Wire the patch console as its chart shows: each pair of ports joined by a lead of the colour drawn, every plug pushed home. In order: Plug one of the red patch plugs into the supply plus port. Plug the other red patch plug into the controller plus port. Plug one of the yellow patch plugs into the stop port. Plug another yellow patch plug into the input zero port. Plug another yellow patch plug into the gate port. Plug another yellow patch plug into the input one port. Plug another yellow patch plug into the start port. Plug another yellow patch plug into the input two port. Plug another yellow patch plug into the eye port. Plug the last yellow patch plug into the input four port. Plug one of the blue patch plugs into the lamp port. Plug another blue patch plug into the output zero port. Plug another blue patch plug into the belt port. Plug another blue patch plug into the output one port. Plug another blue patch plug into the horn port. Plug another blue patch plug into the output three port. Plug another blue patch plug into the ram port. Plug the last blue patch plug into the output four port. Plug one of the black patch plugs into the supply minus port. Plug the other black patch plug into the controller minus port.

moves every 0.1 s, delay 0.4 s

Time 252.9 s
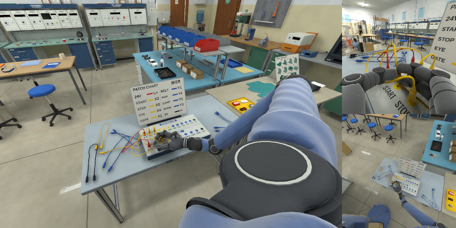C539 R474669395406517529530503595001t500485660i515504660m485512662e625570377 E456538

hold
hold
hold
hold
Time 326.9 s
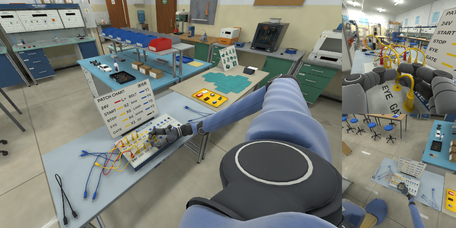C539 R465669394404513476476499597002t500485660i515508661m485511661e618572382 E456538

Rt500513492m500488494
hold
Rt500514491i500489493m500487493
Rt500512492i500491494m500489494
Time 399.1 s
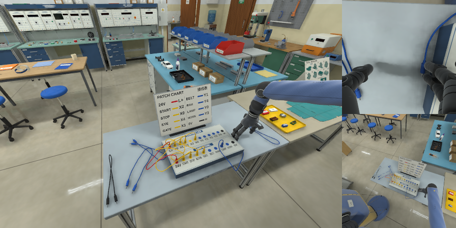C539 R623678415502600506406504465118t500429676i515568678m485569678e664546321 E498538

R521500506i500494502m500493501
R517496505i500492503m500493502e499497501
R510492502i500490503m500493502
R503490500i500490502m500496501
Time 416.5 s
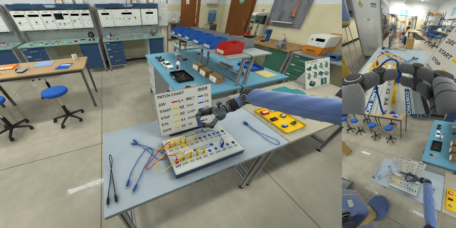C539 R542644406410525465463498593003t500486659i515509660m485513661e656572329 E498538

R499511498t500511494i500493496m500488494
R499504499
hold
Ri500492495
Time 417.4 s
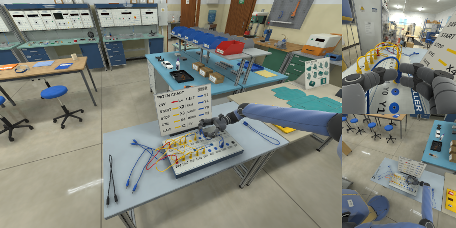C539 R546663407408518465464497593003t500486659i515509660m485513662e652583331 E498538

R499504497
R499504497
R499504498
R499504498
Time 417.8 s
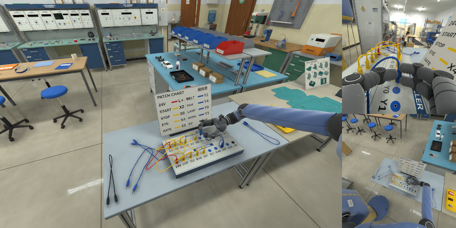C539 R547664407408518464463497593003t500486659i515509660m485513662e651583332 E498538

R500503499
R500502499501500500500
R499501499
R499501498500500500500
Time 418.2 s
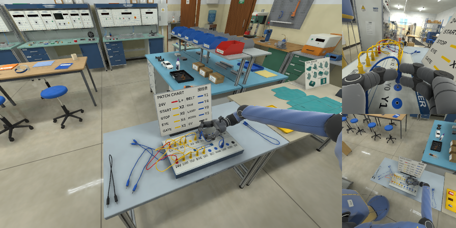C539 R547667406408518464463497593003t500486659i515509660m485513662e651584332 E498538

R500502498t500512493m500487493
Rt500513492i500490495m500486493
Rt500514491i500489494m500485492
Rt500515490i500489493m500484491
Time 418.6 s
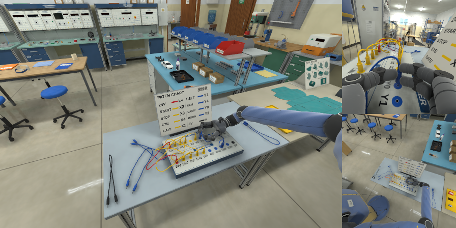C539 R547668406408518464463497593003t500486659i515509660m485513662e650585332 E498538

R500500498
hold
R500501498
R500503497
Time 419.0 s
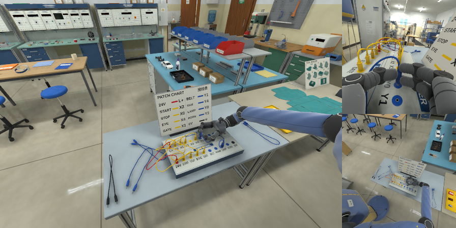C539 R547669406408518464463496593002t500486659i515509660m485513662e650585333 E498538

R500505497
R500505498
R500506498
R500508498
R500509498
R500508498
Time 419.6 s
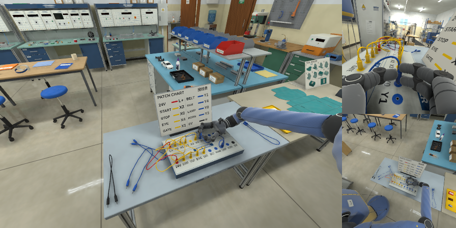C539 R547670406408518464463496593002t500486659i515509660m485513662e650586333 E498538

R500509497
R499499498
hold
R499499498500500500500
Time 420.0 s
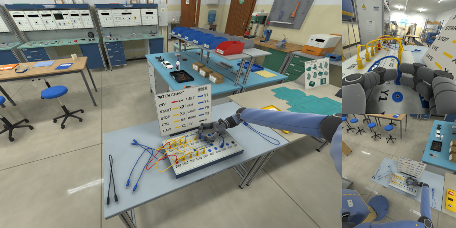C539 R547671407408518464463496593003t500486659i515509660m485513662e649587334 E498538

hold
hold
hold
R499499497t500513491i500490494m500486492
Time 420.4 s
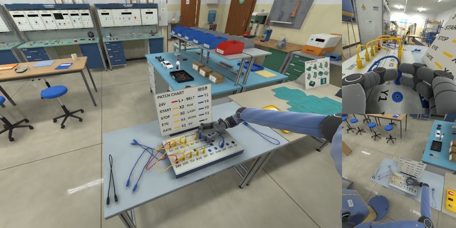C539 R547671406408518464463497593003t500486659i515509660m485513662e649587333 E498538

Rt500505496i500499497m500495495
Rt500495498i500508499m500504497
Rt500491500i500511500m500508498
Rt500490501i500512501m500508499
Rt500494501i500507501
Rt500498500i500502500m500502500
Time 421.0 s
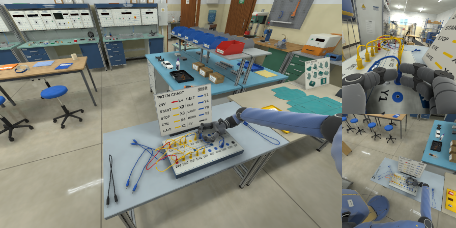C539 R547671406408518464463496593003t500486659i515510660m485514661e649587333 E498538

hold
R501498500
R503496501t500501500
R506495502
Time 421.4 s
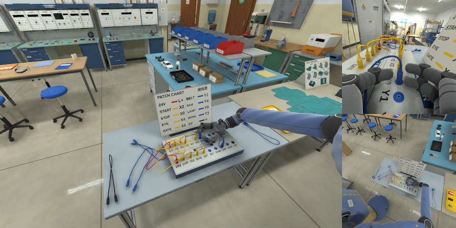C539 R547671406408518464463496593022t500477659i515522660m485522660e649587333 E498538

R511493504
R516487506500500499500
R519479507500500498500
R520470507501500497500
R520460508502500495500
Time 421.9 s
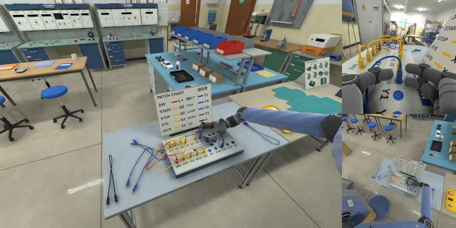C539 R549671406408518464463497593021t500477658i515521660m485521660e649586333 E498538

R521451509503500493500
R521446509503499492500
R520446508503499492500
R519450508503499493500
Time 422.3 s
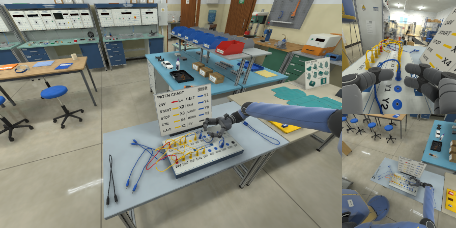C539 R557662410409520465464497593021t500478658i515521660m485521660e652578332 E498538

R516460506502499495500
R510472504501499496500
R505483501
Re496491504
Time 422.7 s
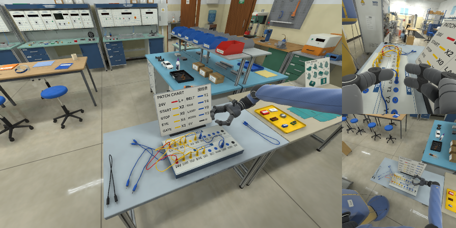C539 R567641414411532467464497593021t500478658i515521660m485521660e656559331 E498538

R499498499
hold
hold
B499503500
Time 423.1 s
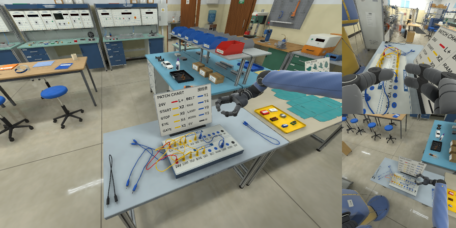C539 R572629417413538467463497593021t500478658i515521660m485521660e656547330 E498538

B495514499
B489529498
B485539497
R494495496 B484544497
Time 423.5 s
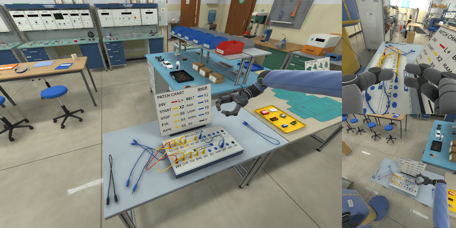C539 R573628416414538467463497593021t500478658i515521660m485521660e656545330 E498538

B485542497
B488533498
B494517499
hold
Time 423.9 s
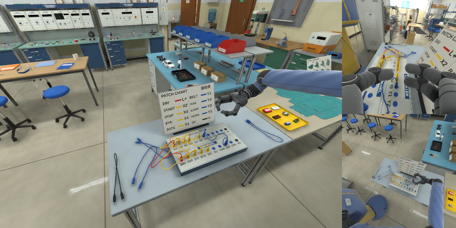C539 R571629416413537466463497593021t500478658i515521660m485521660e652545327 E498538

hold
hold
hold
hold
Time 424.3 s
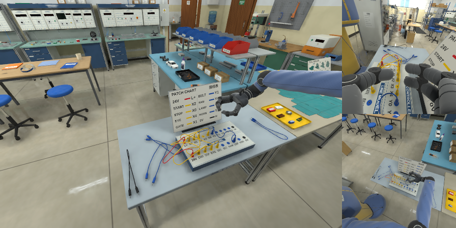C538 R574627417414538467463497593021t500478658i515521660m485521660e658546331 E498538

hold
hold
R495498495502500497500
R486497490504500493500
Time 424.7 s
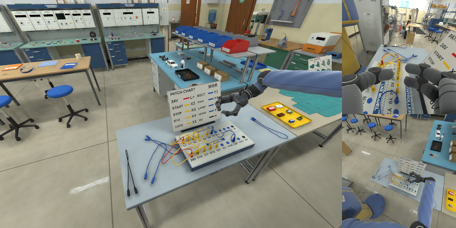C539 R572628416413537467463497593021t500478658i515521660m485521660e655545330 E498538

R475494482506501487500
R464494475508501481500
R453493470511501476500e503472491
R447495468513500473500e494466499
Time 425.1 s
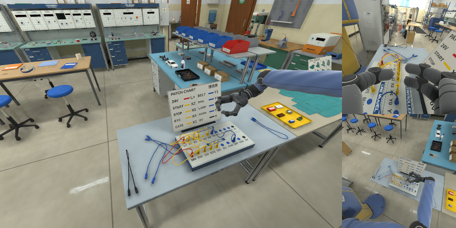C539 R572628416414539467463497593021t500478658i515521660m485521660e656545329 E498538

R447496468514497472500e480460511
R450497470513494474500e466458522
R453496473513489476500e458459528
R457497474514485478500e452461529
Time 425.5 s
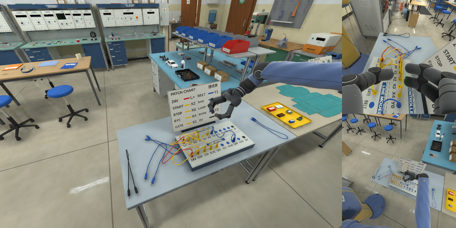C539 R560627408425560472463496593021t500478658i515521660m485521660e660536324 E498538

R459498473515483480500e446461528
R459498471515481482500e443462526
R461498472515480484500e443467523
R465500476514479487500e448474519
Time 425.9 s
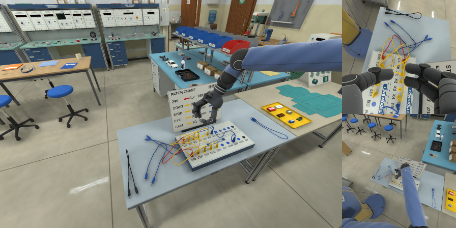C539 R536627394460590485452493587021t500478658i515521660m485521660e648519332 E498538

R471503480512476492500e461483513
R476505483509474495500e473492510
R482507486505472498500e485499507
R484508489503470499500e493503505
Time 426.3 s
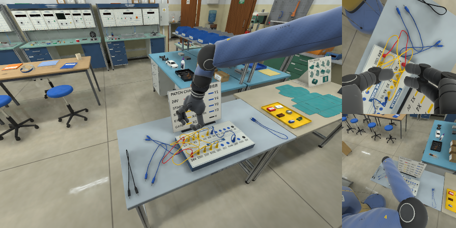C539 R520627383488599501428491568021t500478658i515521660m485521660e624502343 E498538

R486508490502469500500e497505504
R486508490501469500500e499506504
R486507491501469500500e499506504
R485508490501469501500e499507504
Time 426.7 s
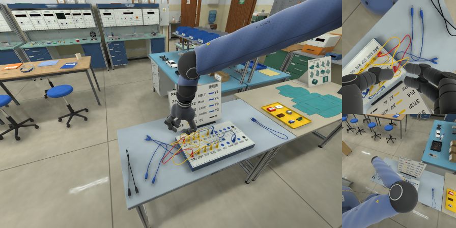C539 R510630376494599512406490534021t500478658i515521660m485521660e610496347 E498538

R486508490502469501500e499507504
R487509491502469501500e499508504
R486508490501469501500e498509505
R486507490501469501500e497507505
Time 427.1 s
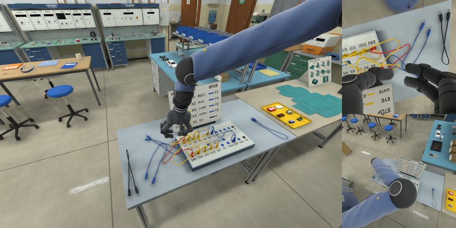C539 R504634372489599510401491486021t500478658i515521660m485521660e607497349 E498538

R486508491501469502500e496506505
R487508491501470502500e495507505
R486508490501469502500e492505505
R485509491500469501500
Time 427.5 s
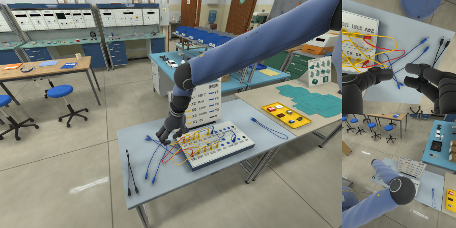C539 R498638368484599506419490442021t500478658i515521660m485521660e605499351 E498538

R485508491500469501500
R484508491500469501500
R485508491500469500500e476501508
R484509491500469500500e471497507
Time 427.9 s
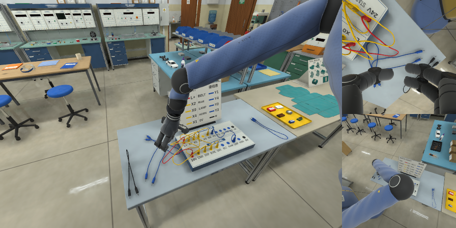C539 R493642365481598500449490414021t500478658i515521660m485521660e601501353 E498538

R484509491500469500500
R484509492500469500500
R485509492500469500500
R485509491501469500500e463497504
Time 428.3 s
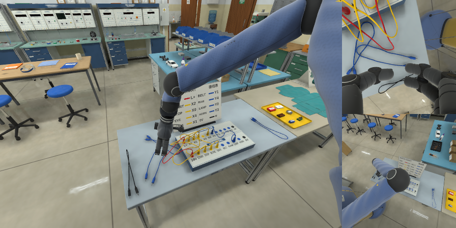C539 R486646360483598490501490401021t500478658i515521660m485521660e591502357 E498538

R485508490501469500500e461494502
R484508490500469500500e458494501
R484508491500469500500
R485509490500470500500
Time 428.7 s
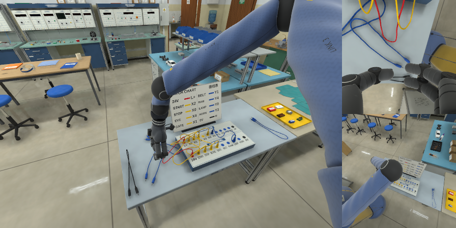C539 R479651357490598483547489413021t500478658i515521660m485521660e576501360 E498538

R485509490500470500500
R486510490500470500500
R487517491500474500500e469515504
R489525493501479500500e477526509
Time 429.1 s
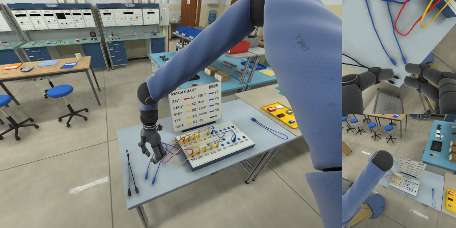C539 R474655353497598480579490439021t500478658i515521660m485521660e558498360 E498538

R493531495501486500500
R495532496500492500500e489533511
R497525498e502536513
R500518499e505527510
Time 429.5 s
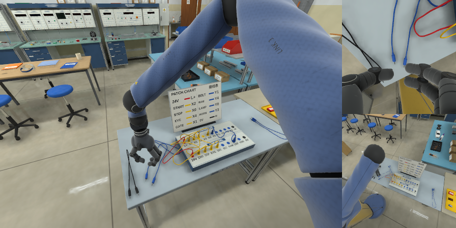C539 R468661349507598481598490485021t500478658i515521660m485521660e541500360 E498538

R501508499
R499502498501500500500
hold
R499499499
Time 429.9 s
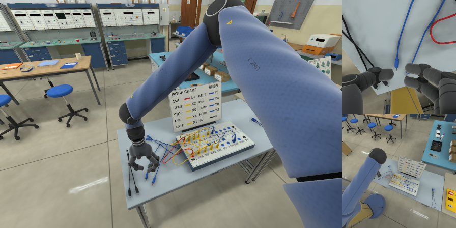C539 R466674348510598482599490500021t500478658i515521660m485521660e537513364 E498538

hold
hold
hold
hold
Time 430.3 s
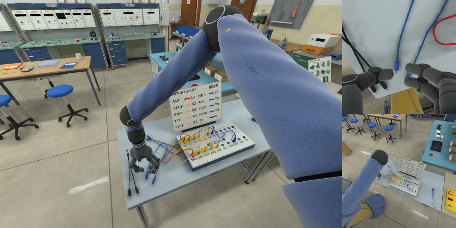C539 R466677348510598482599490500021t500478658i515521660m485521660e537516365 E498538

hold
R499504500
R499509500
R499513500
R499517500
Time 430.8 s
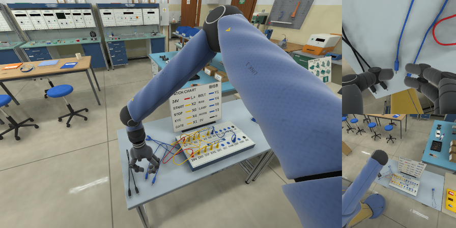C539 R466677348510598482599490500021t500478658i515521660m485521660e537516365 E498538

R499518499e502526507
R499515499500500500500e508530508
R499510499e507522506
R499506499
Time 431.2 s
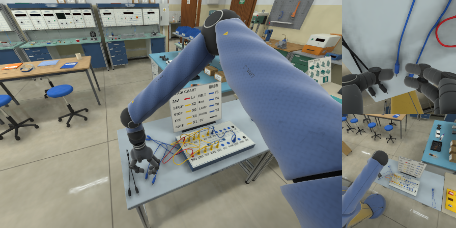C539 R466681348510598482599490500021t500478658i515521660m485521660e536519366 E498538

hold
Rt500499501
hold
hold
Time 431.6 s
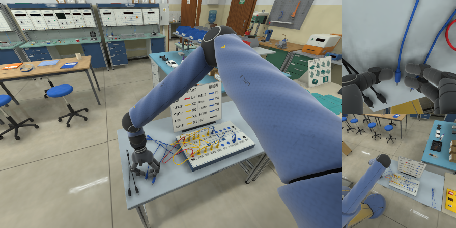C539 R466688348510598482599490500021t500478658i515521660m485521660e538529369 E498538

Rt500503501i500495500m500496500
hold
Rt500504501m500496501
Rt500503501i500496501m500496501
Rt500503500i500496500m500495500
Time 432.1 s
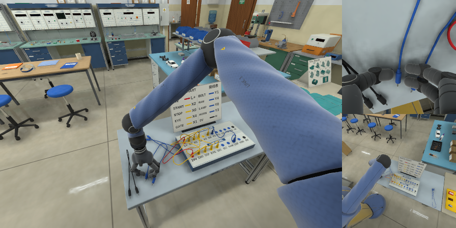C539 R466688348510598482599490500020t500478658i515521660m485521660e538530369 E498538

Rt500503501i500496501m500495500
Rt500503500i500496500m500495499
Rt500503500i500496501m500495500
Rt500498500i500496501m500500499
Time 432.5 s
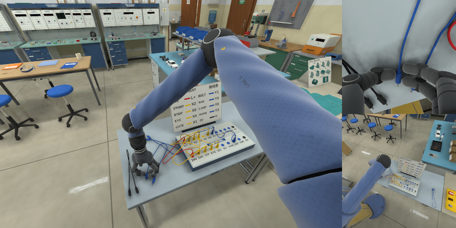C539 R466688348510598482600490500011t500483658i515516659m485517660e538530369 E498538

Ri500495501m500501500
Ri500495500
Ri500495500
Rt500504499i500499500m500497499
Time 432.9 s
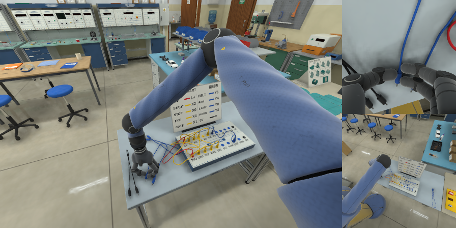C539 R466688349510598482599490500005t500485659i515512660m485513660e538530369 E498538

Rt500505498i500499499
hold
hold
hold
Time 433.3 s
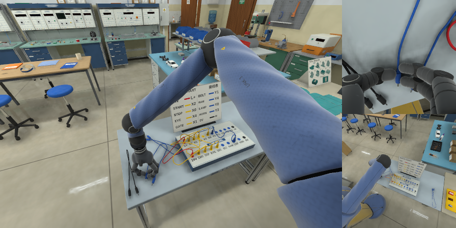C539 R466688349510598482599490500006t500483659i515509660m485513660e538529369 E498538

hold
hold
R499499499
hold
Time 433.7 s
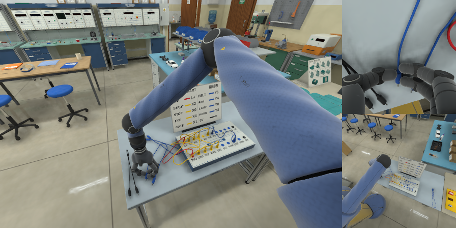C539 R466688349510598482599490500004t500484658i515509659m485513660e538530369 E498538

hold
hold
Rt500503499i500499500
Rt500500499i500503500m500501499
Rt500496500i500508500m500505499
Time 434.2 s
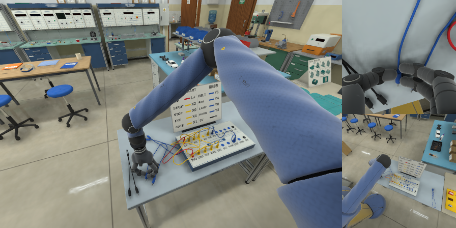C539 R466688348510598482599490500004t500485658i515509659m485513660e538529369 E498538

Rt500494501i500510501m500506500
Rt500495501m500506501
hold
hold
Rt500498500i500502500
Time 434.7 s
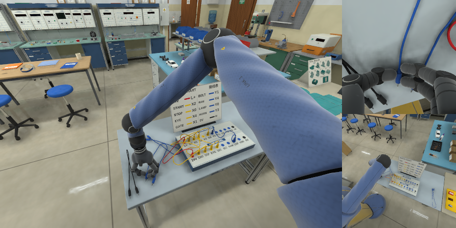C539 R466688348510598482599490500009t500483658i515514659m485515659e538529369 E498538

hold
R499500498t500499501
hold
hold
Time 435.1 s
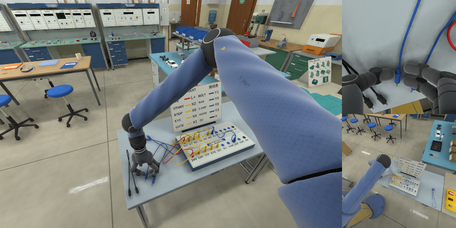C539 R466688348510598482599490500018t500479658i515520660m485520660e538529369 E498538

Rt500502501i500498501m500497500
Rt500505500i500495500m500495499
Rm500495500
Rt500504500i500495500m500495500
Rt500503500i500495500m500495500
Rm500495500
Rt500500501i500496501m500498500
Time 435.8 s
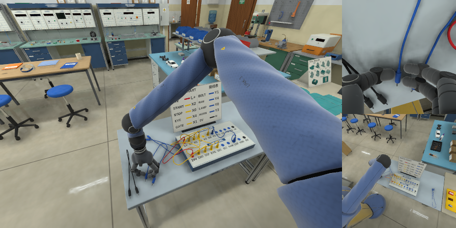C539 R466688348510598482599490500015t500481659i515519660m485518660e538529369 E498538

Rt500498500i500496501m500500499
Ri500495500
Ri500495500
Ri500495500
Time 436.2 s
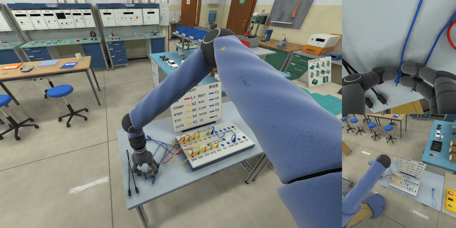C539 R466688348510598482599490500005t500485659i515513660m485512661e538529369 E498538

Rt500503499i500499500m500499500
Rt500505498i500499499m500497499
Rt500506498i500498499
Rt500505498m500496499
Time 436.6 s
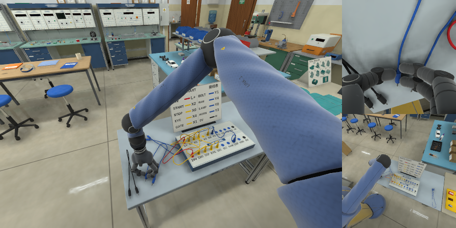C539 R466688348510598482599490500006t500483659i515509660m485512660e538529369 E498538

Rt500505497m500496498
Rt500506497i500496498m500495498
hold
hold
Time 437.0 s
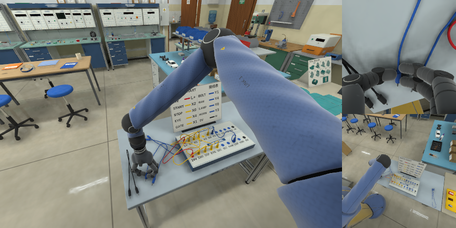C539 R466688348510598482599490500004t500484658i515509659m485512660e538529369 E498538

Rt500507497i500495498m500494497
hold
Rt500508496i500494497m500493497
hold
Rt500509495i500493497m500492496
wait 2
